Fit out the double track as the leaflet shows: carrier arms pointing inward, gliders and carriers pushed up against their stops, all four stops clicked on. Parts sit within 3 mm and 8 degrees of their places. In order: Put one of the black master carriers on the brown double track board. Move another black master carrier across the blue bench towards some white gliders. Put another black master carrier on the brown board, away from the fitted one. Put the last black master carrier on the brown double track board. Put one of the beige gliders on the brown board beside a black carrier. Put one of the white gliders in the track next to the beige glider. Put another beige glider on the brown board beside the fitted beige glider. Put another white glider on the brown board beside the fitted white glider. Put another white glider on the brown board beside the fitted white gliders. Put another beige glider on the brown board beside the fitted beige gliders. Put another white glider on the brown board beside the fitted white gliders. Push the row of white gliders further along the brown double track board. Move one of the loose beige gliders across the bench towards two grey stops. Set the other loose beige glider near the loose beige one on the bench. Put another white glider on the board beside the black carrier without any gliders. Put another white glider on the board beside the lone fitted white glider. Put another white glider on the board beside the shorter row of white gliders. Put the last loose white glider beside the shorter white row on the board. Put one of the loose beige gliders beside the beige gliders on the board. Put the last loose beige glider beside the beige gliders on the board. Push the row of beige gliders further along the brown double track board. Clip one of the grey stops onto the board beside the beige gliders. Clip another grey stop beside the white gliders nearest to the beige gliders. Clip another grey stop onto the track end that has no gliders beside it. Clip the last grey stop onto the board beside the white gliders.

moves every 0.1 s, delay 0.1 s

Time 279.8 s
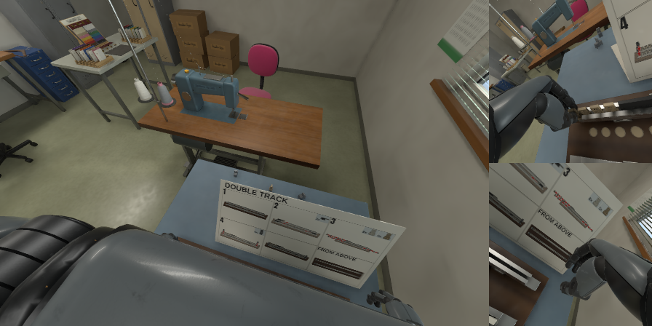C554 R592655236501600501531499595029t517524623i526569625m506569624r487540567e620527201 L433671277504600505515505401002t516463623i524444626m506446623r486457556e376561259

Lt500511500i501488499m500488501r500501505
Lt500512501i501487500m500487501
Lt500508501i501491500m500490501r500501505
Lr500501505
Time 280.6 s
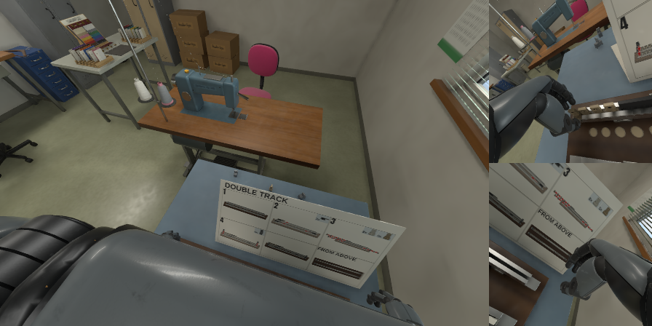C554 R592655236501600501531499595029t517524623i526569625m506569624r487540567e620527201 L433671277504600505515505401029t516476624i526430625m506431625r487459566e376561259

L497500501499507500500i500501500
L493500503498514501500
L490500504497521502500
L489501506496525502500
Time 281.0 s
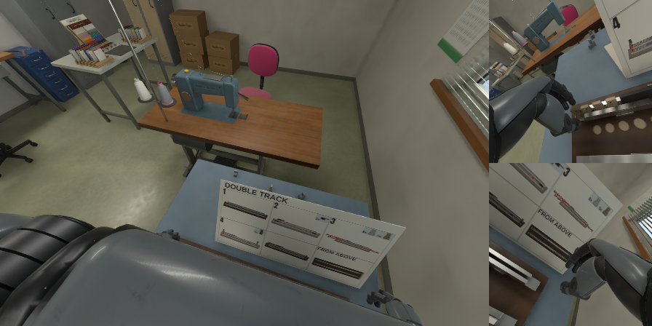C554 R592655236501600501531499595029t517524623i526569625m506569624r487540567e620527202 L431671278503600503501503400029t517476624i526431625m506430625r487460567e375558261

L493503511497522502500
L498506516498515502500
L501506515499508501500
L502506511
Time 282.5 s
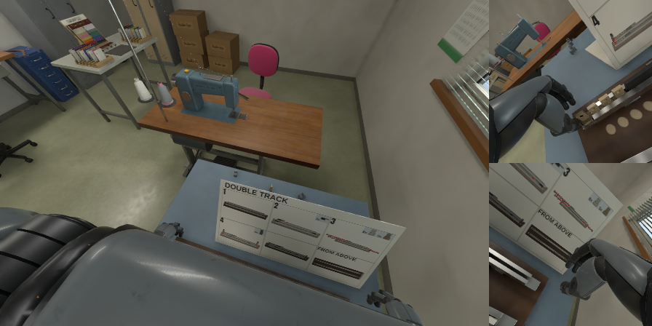C554 R592655236501600501531499595029t517524623i526569625m506569624r487540567e620527201 L431674285500600499472499404029t517476624i526431625m506430625r487460567e376553267

L505501498
L505500498
L505500497
L505501497
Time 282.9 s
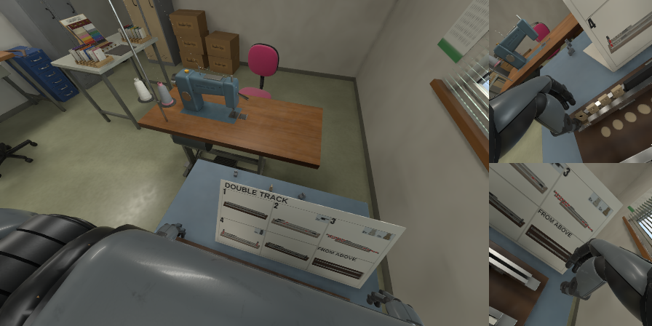C554 R592655236501600501531499595029t517524623i526569625m506569624r487540567e620527201 L434674284500600498472499404029t517476624i526431625m506430625r487460567e376555266

L505501498
L505500498
L505500498
L505500498
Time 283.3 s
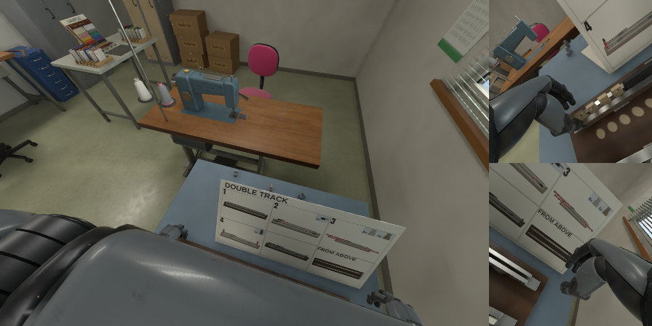C554 R592655236501600501531499595029t517524623i526569625m506569624r487540567e620527201 L435674283500600499472499404029t517476624i526431625m506430625r487460567e376556266

L505500498
L504500499
hold
hold
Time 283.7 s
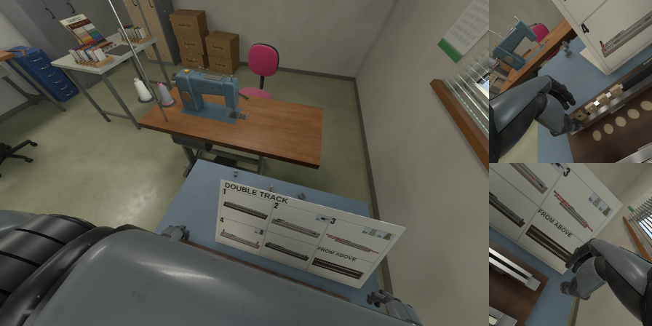C554 R592655236501600501531499595029t517524623i526569625m506569624r487540567e620527201 L437675282500600498472499404029t516476624i526431625m506430625r487460567e376557265

L499490500
L497479502
L500467510499502501500
L505462522499506501500
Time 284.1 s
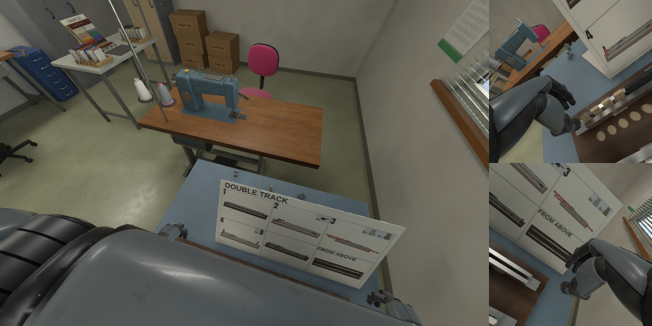C554 R592655236501600501531499595029t517524623i526569625m506569624r487540567e620527202 L437666284500600498471498404029t517476624i526431625m506430625r487460567e376548268

L516473539499512501500
L527488551499517501500
L532495557500522500500
L532497557501525498500
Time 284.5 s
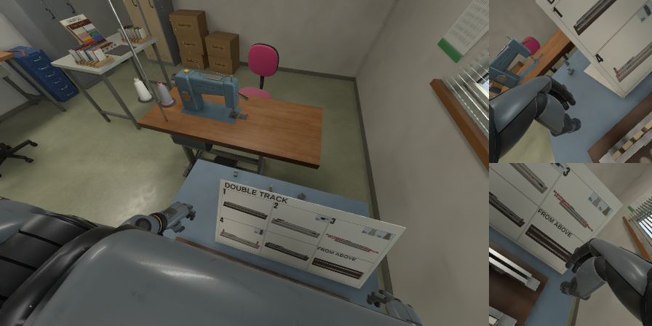C554 R592655236501600501531499595029t517524623i526569625m506569624r487540567e620527201 L445659301498600497453496412029t517476624i526431625m506430625r487460567e378542273

L531498556502526496500e503521515
L530499556502527495500e506523522
L529499555502526495500
L530498554501526494500
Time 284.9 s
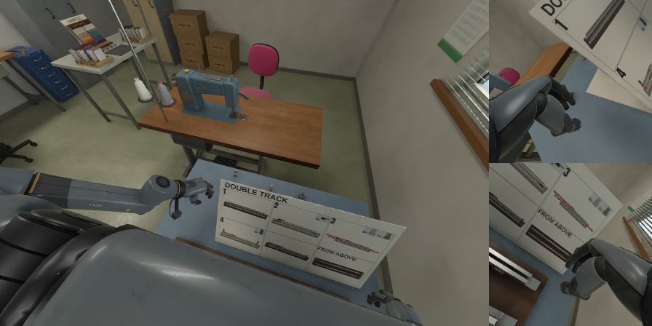C554 R592654236501600501531499595029t517524623i526569625m506569624r487540567e620527202 L460658328503600499420502441029t517476624i526431625m506430625r487460567e381552284

L534498552501526494500
L538498550500526495500
L543499545500527497500
L549498540500527498500
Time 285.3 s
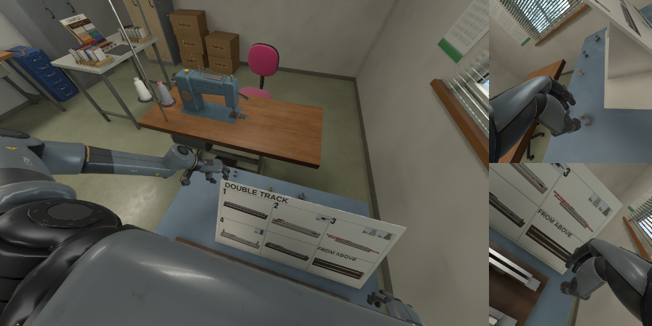C554 R592654236501600501531499595029t517524623i526569625m506569624r487540567e620527201 L474658347509600497404508472029t517476624i526431625m506430625r487460567e389558298

L556499527500525500500
L562499514501522502500
L564500502502518503500
L565500493503515504500
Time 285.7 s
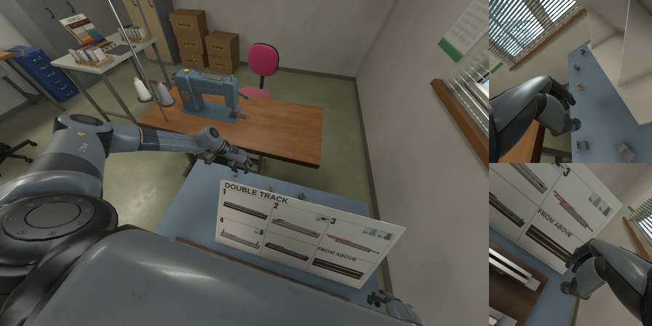C554 R592654236501600501531499595029t517524623i526569625m506569624r487540567e620526201 L499658356507600494401507507029t517476624i526431625m506430625r487460567e410566316

L564502487503513504500
L562502486504512504500
L552509488503510504500
L539518492503508502500
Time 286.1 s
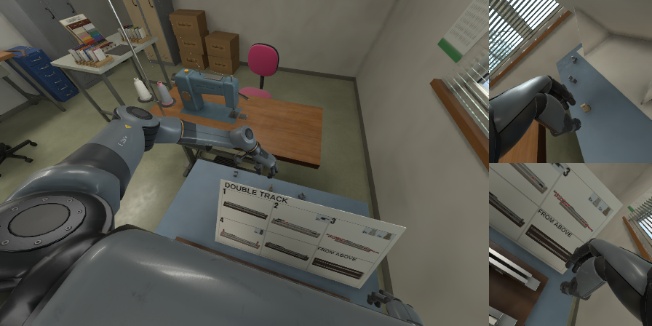C554 R592654236501600501531499595029t517524623i526569625m506569624r487540567e620527201 L529660351499600498404500529029t517476624i526431625m506430625r487460567e439569327

L522522494502505501500
L508519496
L500512499
hold
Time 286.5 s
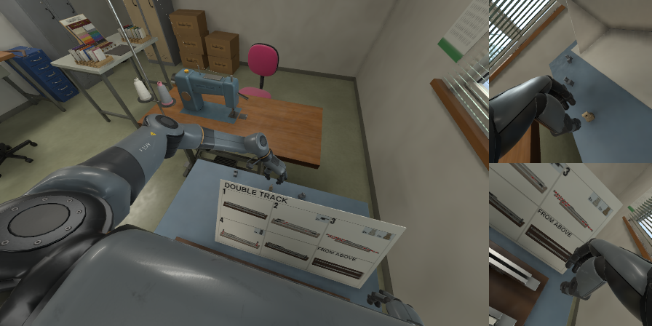C554 R592654236501600501531499595029t517524623i526569625m506569624r487540567e620527201 L535668349498600499406498533029t517476624i526431625m506430625r487460567e447574326

hold
L500500499
hold
hold
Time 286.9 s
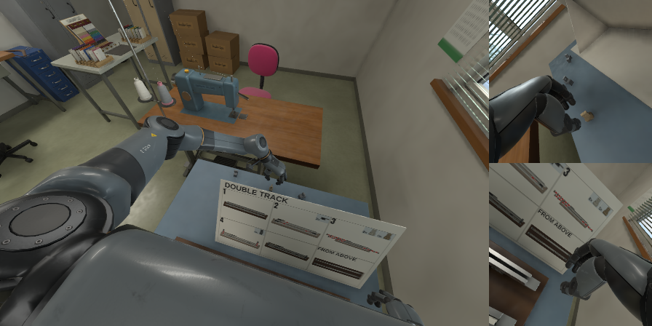C554 R592654236501600501531499595029t517524623i526569625m506569624r487540567e620527201 L535668349498600499406498533029t517476624i526431625m506430625r487460567e447575326

L499506497
L498512494
L499517493
L500519494
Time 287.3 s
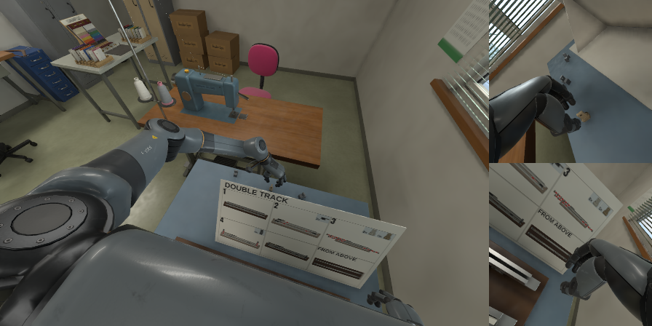C554 R592654236501600501531499595029t517524623i526569625m506569624r487540567e620527201 L534672348498600499405498533029t517476624i526431625m506430625r487460567e447577325

L500516496
L499511498
hold
hold
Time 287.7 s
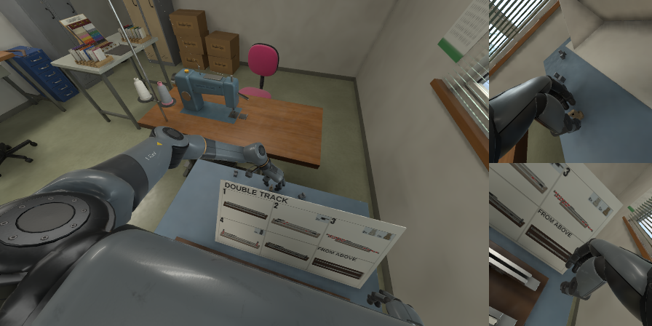C554 R592654236501600501531499595029t517524623i526569625m506569624r487540567e620527201 L534678346498600499406498533029t517476624i526431625m506430625r487460567e449581323

L500500500
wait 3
Lt500494500i500505500m500505500
hold
Lt500494500i499505500m500505500
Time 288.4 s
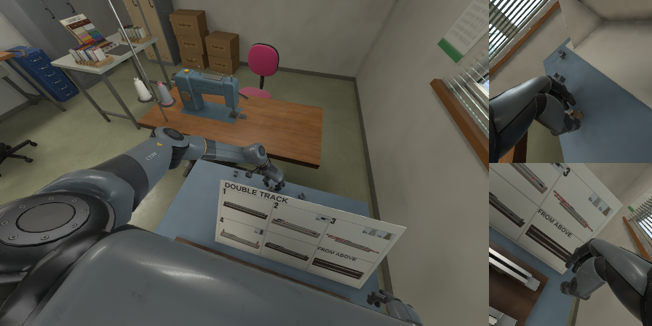C554 R592654236501600501531499595029t517524623i526569625m506569624r487540567e620527201 L534678346498600499405498533024t517473624i525433625m506433625r487460567e449582323

Lt500495500i499505500m500505500
Lt500495500i499505500m500505500
Lt500495500i499506500m500505500
Lt500494500i499506500m500505500
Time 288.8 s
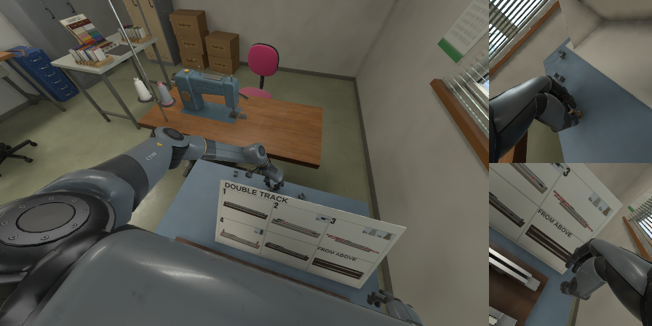C554 R592654236501600501531499595029t517524623i526569625m506569624r487540567e620527201 L534678346498600499405498533010t517466624i525440625m506440625r487460567e449582323

Lt500494500i499506500m500505500
Lt500494500i499506500m500505500
Lt500499500i500502500m500506500
L500495500t500494498i500504499m500502499
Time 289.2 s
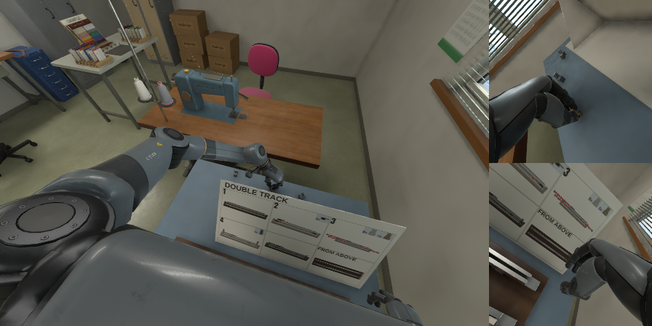C554 R592654236501600501531499595029t517524623i526569625m506569624r487540567e620527202 L534678346498600499405498533002t517463625i524445626m506444625r487460567e449582323

L500486500t501488495i500506497m500503497r500500497
L499471500t502483494i499507497m500504497
L496454500t502485495m500506497r500500497
L483454501498497501500t502487495i499508497r500500497
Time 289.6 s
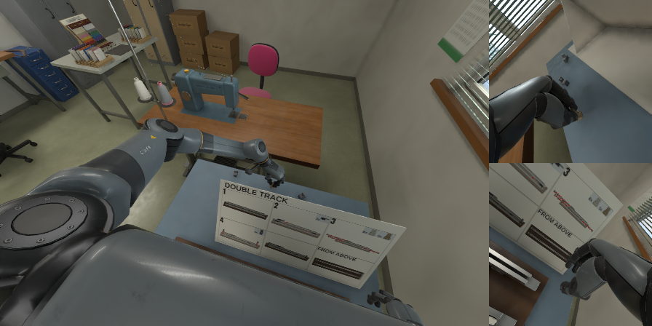C554 R592654236501600501531499595029t517524623i526569625m506569624r487540567e620527201 L533665346498600500405498533000t517461624i524445625m506444625r487459564e444572326

L461467502495491502500r500500497
L443482503493487503500r500500497
L434493505493486503500
L432499501493484503500r500499497
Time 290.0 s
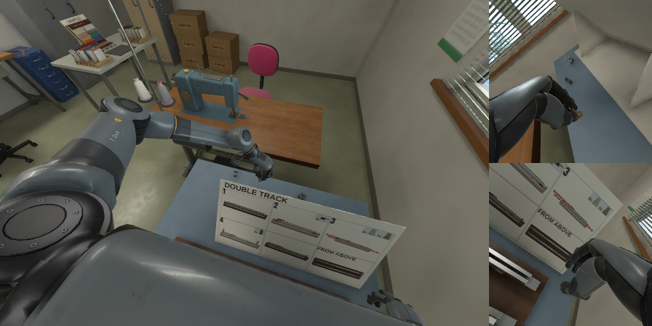C554 R592654236501600501531499595029t517524623i526569625m506569624r487540567e620527202 L516656347496600493402497519000t517461623i524445625m506444625r487459560e430563327

L433500493494481502500
L436500483496478501500
L441500472498475500500r500499498
L445501463501472499500
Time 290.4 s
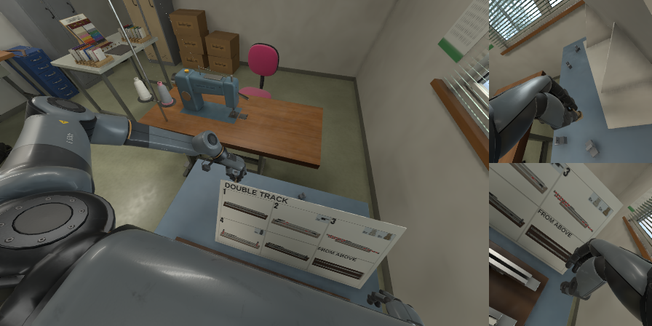C554 R592654236501600501531499595029t517524623i526569625m506569624r487540567e620527201 L484656341498599485401496484000t517461623i524445625m506444625r487458558e401554312

L450501457504471499500
L456501452505470500500
L460502446506469502500
L463502443506469503500
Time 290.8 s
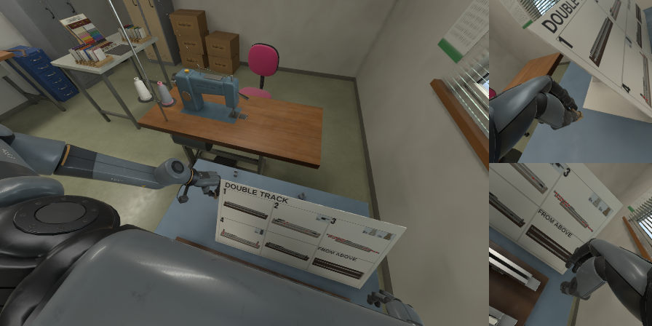C554 R592654236501600501531499595029t517524623i526569625m506569624r487540567e620527201 L466656324503600491415498447000t517461623i524445625m506444625r486458556e387548295

L464501444506470503500
L463501446506470503500
L461502448505470503500
L459503449503470501500
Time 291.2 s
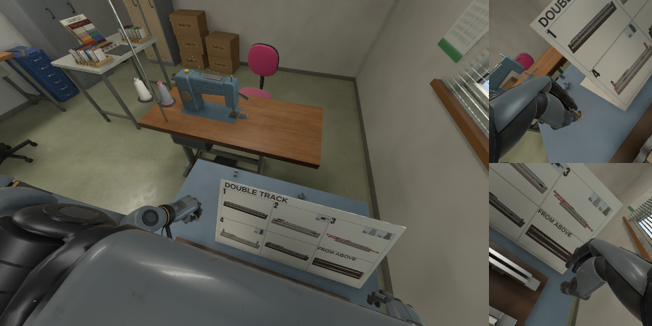C554 R592654236501600501531499595029t517524623i526569625m506569624r487540567e620527202 L450656300501600502448502415000t517461623i524445625m506444625r486458556e380541280

L458505450501470500500
L465513459500476499500
L478526472500484498500e498532501
L490531484500491499500e500537505
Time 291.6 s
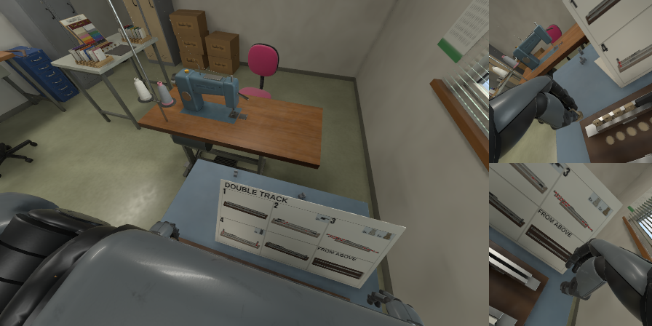C554 R592654236501600501531499595029t517524623i526569625m506569624r487540567e620527202 L433660281501600504484504401000t517461623i524445625m506444625r486458556e378543276

L497526494
L500517498
hold
hold
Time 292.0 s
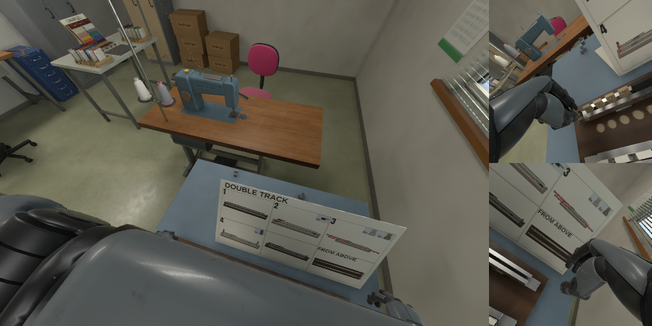C554 R592654236501600501531499595029t517524623i526569625m506569624r487540567e620527201 L432669278501600504489504401000t517461623i524445625m506444625r486458556e379556277

hold
hold
hold
L501501499500502499500
L502502498500506497500
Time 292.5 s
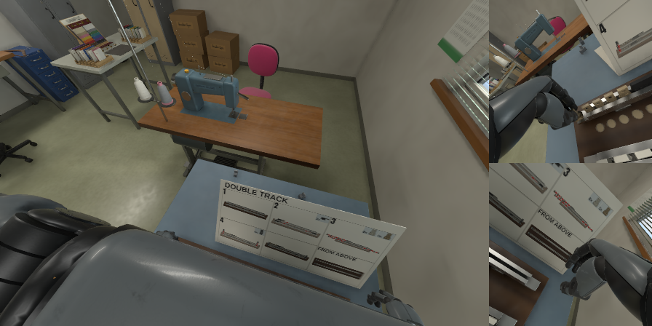C554 R592654236501600501531499595029t517524623i526569625m506569624r487540567e620527201 L432669278501600504489504401000t517461623i524445625m506444625r486458556e379556277

L503503498500506497500
L503503498500504498500
L503502499
hold
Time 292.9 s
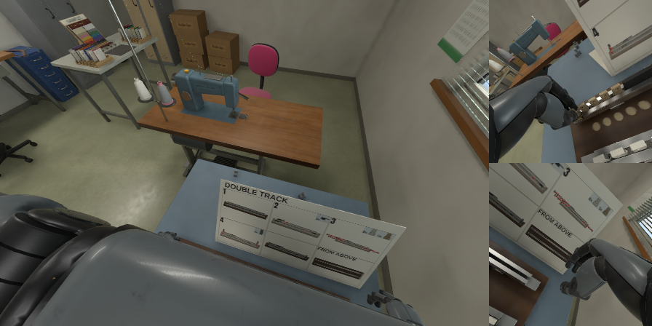C554 R592654236501600501531499595029t517524623i526569625m506569624r487540567e620527201 L434670277505600504482505402000t517461623i524445625m506444625r486458556e379556277

hold
hold
Lt501494498i500504498m500503498
Lt500501500i500501500m500501500
Li500499500m500499500
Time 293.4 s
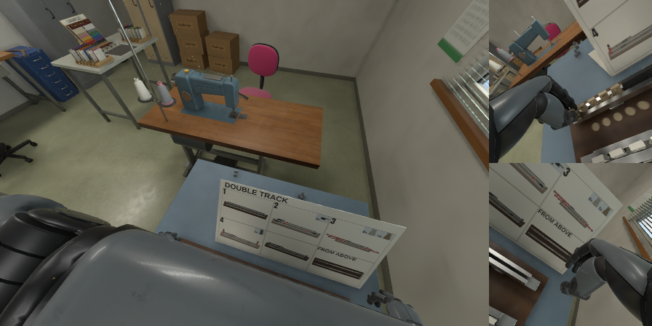C554 R592654236501600501531499595029t517524623i526569625m506569624r487540567e620527201 L434670277505600504482505402002t517463624i524444625m506444625r486458556e379556277

Lt500501500i500498500m500498500
Lt500501500i500497500m500497500
Lt500502500i500497500m500497500
Lt500508500i501491500m500492500r500501504
Lt500512500i501488500m500489500r500501505
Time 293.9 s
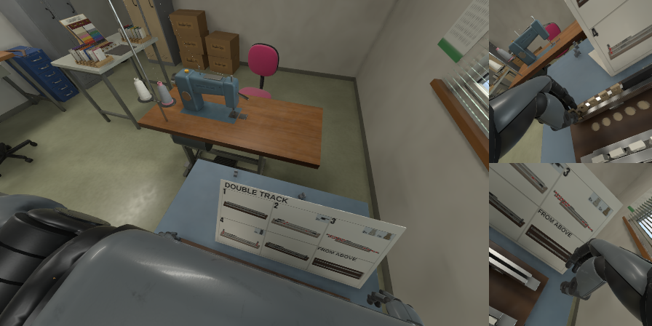C554 R592654236501600501531499595029t517524623i526569625m506569624r487540567e620527202 L434670277505600504482504402006t517464624i524442625m506441625r486458556e379556277

Lr500501505
Lr500501506
Lr500501505
hold
